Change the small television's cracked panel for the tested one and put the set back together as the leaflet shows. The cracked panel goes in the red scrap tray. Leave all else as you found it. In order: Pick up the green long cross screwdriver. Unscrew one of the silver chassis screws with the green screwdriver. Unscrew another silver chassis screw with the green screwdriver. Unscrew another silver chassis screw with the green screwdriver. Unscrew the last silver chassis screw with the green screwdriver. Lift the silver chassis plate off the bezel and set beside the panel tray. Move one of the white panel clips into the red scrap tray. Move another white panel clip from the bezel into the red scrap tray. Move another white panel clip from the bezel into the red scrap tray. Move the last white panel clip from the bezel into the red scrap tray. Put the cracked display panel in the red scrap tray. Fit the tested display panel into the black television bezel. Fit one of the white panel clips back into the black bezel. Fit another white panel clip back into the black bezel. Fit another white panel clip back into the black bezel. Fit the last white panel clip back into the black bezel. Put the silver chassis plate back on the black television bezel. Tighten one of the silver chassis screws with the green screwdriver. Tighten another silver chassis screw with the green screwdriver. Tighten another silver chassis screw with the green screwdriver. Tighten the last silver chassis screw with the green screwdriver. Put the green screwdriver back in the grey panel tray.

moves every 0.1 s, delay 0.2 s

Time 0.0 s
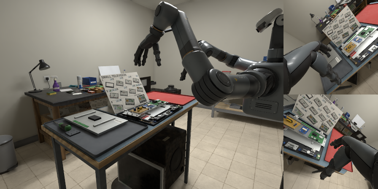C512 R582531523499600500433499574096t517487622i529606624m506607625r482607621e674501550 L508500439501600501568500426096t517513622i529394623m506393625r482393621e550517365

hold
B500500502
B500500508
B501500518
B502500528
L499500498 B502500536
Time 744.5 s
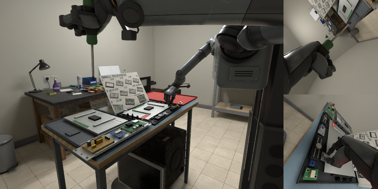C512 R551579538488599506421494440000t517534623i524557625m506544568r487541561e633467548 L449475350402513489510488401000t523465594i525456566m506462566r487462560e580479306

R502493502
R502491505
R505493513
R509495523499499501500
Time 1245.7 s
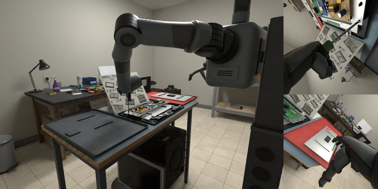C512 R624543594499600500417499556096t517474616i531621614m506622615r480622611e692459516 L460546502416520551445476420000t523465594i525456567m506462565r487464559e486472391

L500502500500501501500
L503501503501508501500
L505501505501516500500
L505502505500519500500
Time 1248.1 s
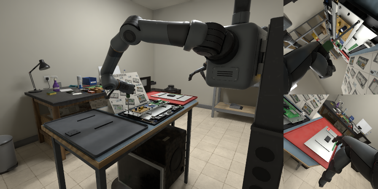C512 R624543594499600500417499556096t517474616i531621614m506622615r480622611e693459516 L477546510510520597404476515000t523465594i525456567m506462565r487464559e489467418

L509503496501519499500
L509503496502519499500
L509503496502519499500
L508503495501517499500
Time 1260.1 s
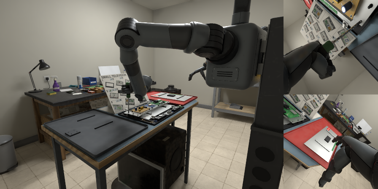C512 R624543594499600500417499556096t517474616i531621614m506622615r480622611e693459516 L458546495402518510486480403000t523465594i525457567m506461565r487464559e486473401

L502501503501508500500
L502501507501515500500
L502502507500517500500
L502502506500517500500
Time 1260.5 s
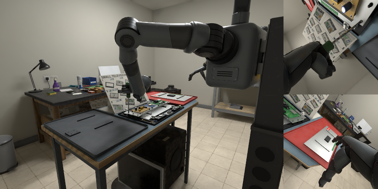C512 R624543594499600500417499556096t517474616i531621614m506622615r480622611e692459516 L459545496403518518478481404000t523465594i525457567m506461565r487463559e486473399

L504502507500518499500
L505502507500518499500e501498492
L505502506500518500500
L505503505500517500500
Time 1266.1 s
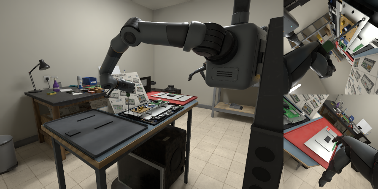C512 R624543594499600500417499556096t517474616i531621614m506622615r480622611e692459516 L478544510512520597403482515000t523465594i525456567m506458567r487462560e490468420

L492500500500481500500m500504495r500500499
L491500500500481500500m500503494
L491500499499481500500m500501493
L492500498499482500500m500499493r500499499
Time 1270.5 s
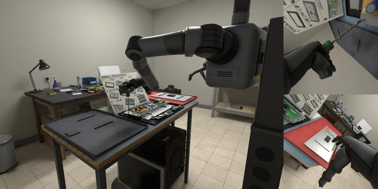C512 R624543594499600499417499556096t517474616i531621614m506622615r480622611e692459516 L466544477452519415584481448000t523465594i525456567m506461565r487463560e493484430

hold
L501500500500500501500e501497504
Re500500500 L502499500499500503500e504494508
Le503497506
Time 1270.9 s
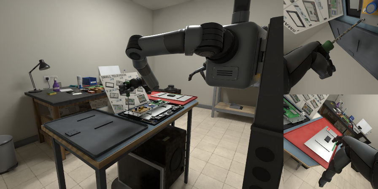C512 R624543594499600500417499556096t517474616i531621614m506622615r480622611e692459516 L466544477452519415584481449000t523465594i525456567m506461565r487463560e493483431

hold
hold
L500500499500500500500
hold
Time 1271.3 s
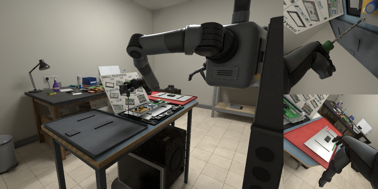C512 R624543594499600500417499556096t517474616i531621614m506622615r480622611e692459516 L466544477451517414584483449000t523465594i525456567m506461565r487463560e494481433

L501501499e501496502
L501502499500500499500e501495503
L500503499e501496503
L499503499e501496504
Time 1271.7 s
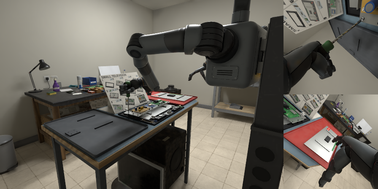C512 R624543594499600500417499556096t517474616i531621614m506622615r480622611e692458516 L466544477451517414584483449000t523465594i525456567m506461565r487463560e494481433

L499502500e502494504
L500503500e502496504
Le501498502
hold
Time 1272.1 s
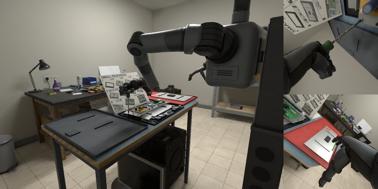C512 R624543594499600500417499556096t517474616i531621614m506622615r480622611e693459516 L466546477451517414584482449000t523465594i525456567m506461565r487463560e495479435

hold
hold
L499501500
L499501500500501500500
L499502501500503500500
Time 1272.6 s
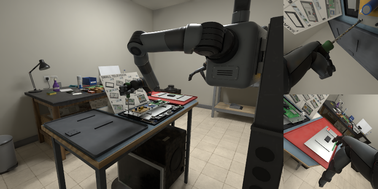C512 R624543594499600500417499556096t517474616i531621614m506622615r480622611e692458516 L466546477452518414584482449000t523464594i525456567m506461565r487463560e495478435

L498502502499505500500
L497501502499507500500
L496501502499509501500
L496501503499511501500
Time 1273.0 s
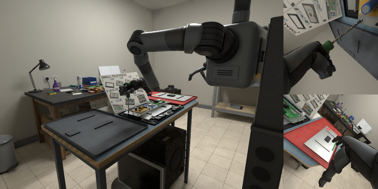C512 R624543594499600500417499556096t517474616i531621614m506622615r480622611e692458516 L465546477447518417581482444000t523464594i525456567m506461565r487463560e495478434

L497501504500512500500
L497501504500513500500
L497501505499514500500
L496501505499514500500e498491494
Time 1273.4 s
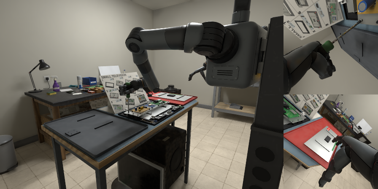C512 R624543594499600500417499556096t517474616i531621614m506622615r480622611e692458516 L463546479435518426572482432000t523464594i525457567m506462565r487463559e494475432

L496501505500514500500e498490493
L497501505500514500500
L498501505500513500500
L499501503500509501500
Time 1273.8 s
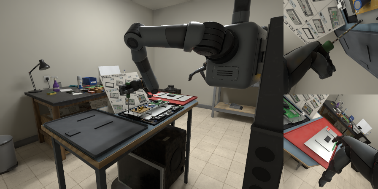C512 R624543594499600500417499556096t517474616i531621614m506622615r480622611e693459516 L461546482422518440557482420000t523465594i525457567m506462565r487464559e493471429

hold
L500501501
hold
L500501501500503500500
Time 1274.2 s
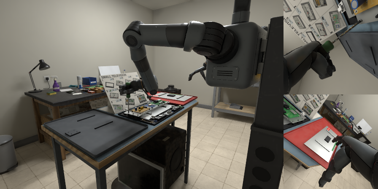C512 R624543594499600500417499556096t517474616i531621614m506622615r480622611e693459516 L460546483417518447550483415000t523465594i525457567m506462565r487464559e492470426

L499501502500507500500e497501492
L498501504500512500500e494503484
L498501506500515500500e492505479
L498501506500515500500e493505480
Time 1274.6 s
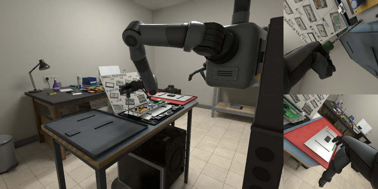C512 R624543594499600500417499556096t517474616i531621614m506622615r480622611e693459516 L460546484414518452545483412000t523465594i525457567m506462565r487464559e491470425

L499501504500510501500e496503488
Le498501494
hold
hold
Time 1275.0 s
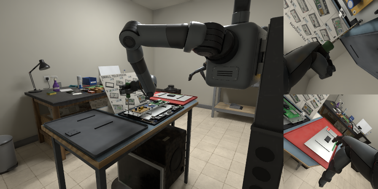C512 R624543594499600500417499556096t517474616i531621614m506622615r480622611e693459516 L459546486408517465532483407000t523465594i525457567m506462565r487464559e489472418

L500500499500499500500
L499499498500496500500
L499498499500497500500
L500497500500498500500
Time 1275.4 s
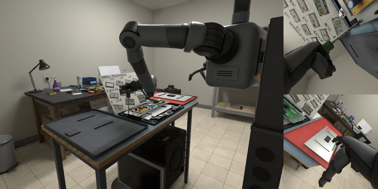C512 R624543594499600500417499556096t517474616i531621614m506622615r480622611e693459516 L459546486409518463534482408000t523465594i525457567m506462565r487464559e489472418

L501495499
L501493499500498500500
L501490498501497500500
L502488497501495499500
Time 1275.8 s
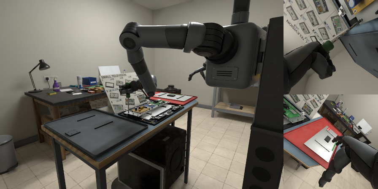C512 R624543595499600499417499556096t517474616i531621614m506622615r480622611e693459516 L459545485410517460537482409000t523464594i525457567m506462565r487463560e489473419

R500500499 L504490493500491499500
L506488492500487499500
R500500500 L507488493500486499500
L507487494500486500500
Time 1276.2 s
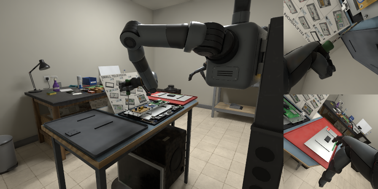C512 R624543594499600500417499556096t517474616i531621614m506622615r480622611e693459516 L460540483415517450547483414000t523464594i525457567m506462565r487463560e489471419

R501500500 L507486493500485500500e504498511
L507486493500485500500
R500500500 L506486495500486500500
L505487496500488500500e504495509
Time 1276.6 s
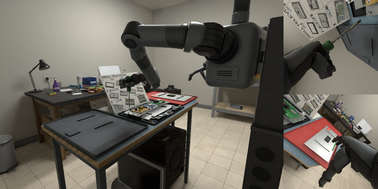C512 R624543594499600500417499556096t517474616i531621614m506622615r480622611e693459516 L464534479428518433565482426000t523464594i525457567m506462565r487463560e490471422

L505490497500491500500e505491510
L503493497500493500500e504493508
L502496498e502497504
Le501499502
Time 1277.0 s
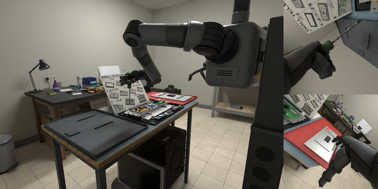C512 R624543594499600500417499556096t517474616i531621614m506622615r480622611e693459516 L466530477439517422576482437000t523464594i525457567m506462565r487463560e492469426

L500500500500500500500
hold
hold
B500500494
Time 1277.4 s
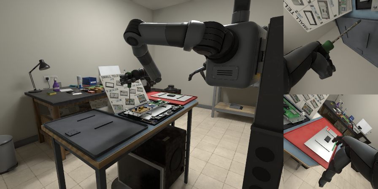C512 R624543594499600500417499556096t517474616i531621614m506622615r480622611e692458516 L467529477441517421577483439000t523464594i525457567m506462565r487463560e492468427

B500500484
B500500471
R502500500 L502499501 B500500460
R503500500 B500500450
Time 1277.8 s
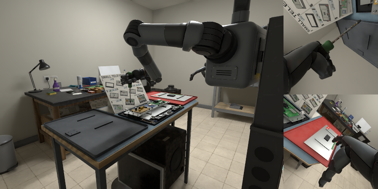C512 R629543594499600500419499558096t517474616i531621614m506622615r480622611e694458515 L468529481439517423575482437000t523464594i525457567m506462565r487463560e492468429

L502499501 B500500441
R502500500 B500500434
B500500429
L500499500 B500500425
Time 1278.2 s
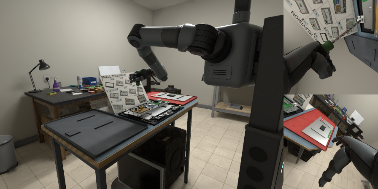C512 R657543589499600500429499570096t517474616i531621614m506622615r480622611e707458502 L480529504427517433564482426000t523464594i525457567m506462565r487463560e495468447

B501500423
L501500500 B501500422
R500500499 B500500422
B500500425
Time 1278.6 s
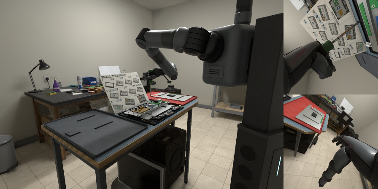C512 R694543575499600500446499584096t517474616i531621614m506622615r480622611e723458479 L502529532414517451546482413000t523464594i525457567m506462565r487463560e504468472

B500500430
B500500437
B501500444
R498499501 B501500454
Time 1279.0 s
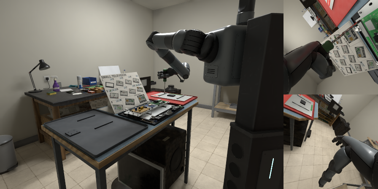C512 R727543553499600500466499594096t516474616i531621614m506622615r480622611e733458452 L530529553406517472526482405000t523464594i525457567m506462565r487463560e519468496

L498500500 B500500464
B500500475
L498499499 B500500486
R498500501 L498500499
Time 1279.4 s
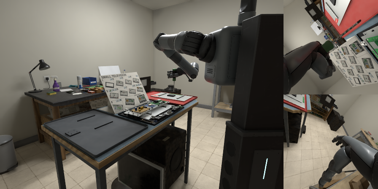C512 R743543537499600501479499598096t517474616i531621614m506622615r480622611e737458435 L548529563403517484513482402000t523464594i525457567m506462565r487463560e531468509

hold
hold
hold
hold
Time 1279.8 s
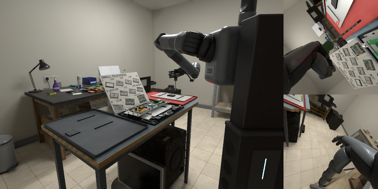C512 R744543535499600501481499598096t517474616i531621614m506622615r480622611e737458432 L550529564403517486511483402000t523464594i525457567m506462565r487463560e533468511

hold
L498502497500497500500
L495504494500494500500e504499501
L491506491500491500500e506496502
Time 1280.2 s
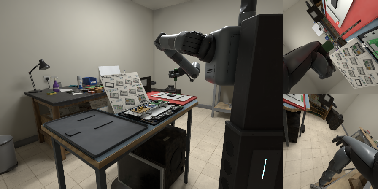C512 R744543535499600501481499598096t517474616i531621614m506622615r480622611e737458432 L550529564403517485512483402000t523464594i525457567m506462565r487463560e532468511

L489507489500488500500e508493502
L489508488500487500500e510492502
L491508488500488500500e510494502
L491507488500488499500e509495502
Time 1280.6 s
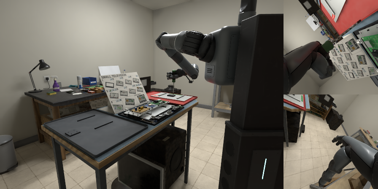C512 R744543535499600501481499598096t517474616i531621614m506622615r480622611e737458432 L546532559406517471527482405000t523464594i525457567m506462565r487463560e535467511

L491508488500488499500e508497502
L491508488500488500500e507499502
L491507489500488500500e506499502
L492508490499489499500e505500502
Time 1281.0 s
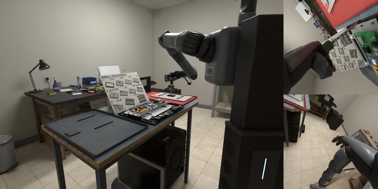C512 R744543535499600501481499598096t517474616i531621614m506622615r480622611e737459432 L542536553413517454543482412000t523464594i525457567m506462565r487463560e539465512

L495508491500491499500e504501502
L496507493500493500500e504501501
L496505495500495500500e505500501
L498504496500496500500e505499501
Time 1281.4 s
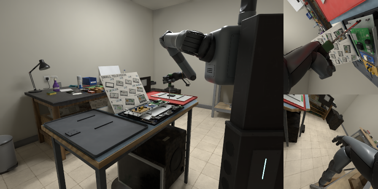C512 R744543536499600501481499598096t517474616i531621614m506622615r480622611e737458432 L540539548421516441556482419000t523464594i525457567m506462565r487463560e541465513

L499503496500497500500e505498501
L498504496500497499500e505498501
L498504497500497499500e505499501
L498503498501497500500e504500501
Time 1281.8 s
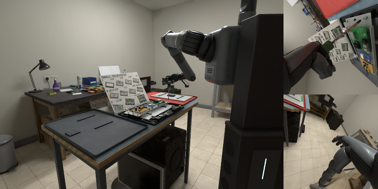C512 R744543535499600501481499598096t517474616i531621614m506622615r480622611e737458432 L539541546424516437561482423000t523464594i525457567m506462565r487463560e543465513

L498502499
hold
hold
hold
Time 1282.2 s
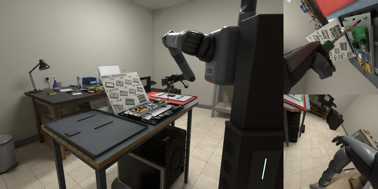C512 R744543535499600501481499598096t517474616i531621614m506622615r480622611e737458432 L538543546427516434563482425000t523464594i525457567m506462565r487463560e545464514

hold
hold
L501499500
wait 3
L501501498
hold
L501502498
L501503499
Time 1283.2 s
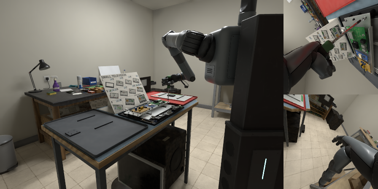C512 R744543535499600501481499598096t517474616i531621614m506622615r480622611e737458432 L538543545427516434563482425000t523465594i525457567m506462565r487463560e545464514

L500503499
L500502500500500499500
L500502500
L499502499
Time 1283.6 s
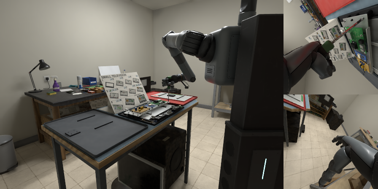C512 R744543535499600501481499598096t517474616i531621614m506622615r480622611e737458432 L539544545427516434563482425000t523465594i525457567m506462565r487463560e545465514

hold
L500501500
hold
L500501500499500500500
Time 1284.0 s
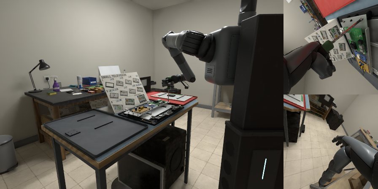C512 R744543535499600501481499598096t517474616i531621614m506622615r480622611e737458432 L539544545427517434563482425000t523465594i525456567m506462565r487463560e545465514

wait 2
L500502500
L499503501500501500500
L499503502499503500500
L498502502499505501500
L497501503499508501500
L497501504499509501500
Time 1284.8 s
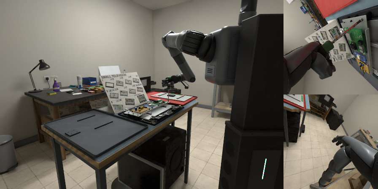C512 R744543535499600501481499598096t517474616i531621614m506622615r480622611e737458432 L538545545426518435562481424000t523465594i525456567m506462565r487463560e545465514

L497501504500510501500
L497502504500512500500
L497501506499515500500
L496501507499517501500
